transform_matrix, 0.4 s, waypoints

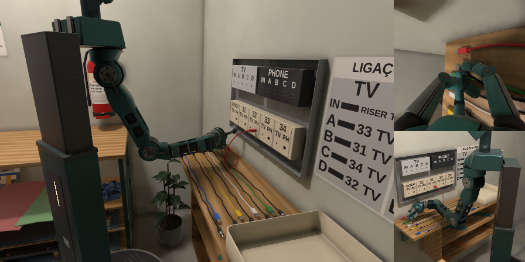R 591 -196 38, 74 22 -64, -62 -18 -77, 22, tips 0 30 107, 12 7 153, -12 7 153. Base. Camera -421 -826 493, 75 60 -30, 63 -78 1
matrix: 0.281 -0.616 0.736 0.591 -0.960 -0.181 0.216 -0.196 0.000 -0.767 -0.642 0.038; gripper: 0.022; thumb: 0.000 0.030 0.107; index: 0.012 0.007 0.153; middle: -0.012 0.007 0.153
base: 0.000 0.000 0.000

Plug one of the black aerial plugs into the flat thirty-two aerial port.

matrix: 0.279 -0.621 0.732 0.598 -0.960 -0.181 0.212 -0.200 0.001 -0.762 -0.647 0.019; gripper: 0.007; thumb: 0.000 0.029 0.107; index: 0.001 0.001 0.147; middle: -0.001 0.000 0.146
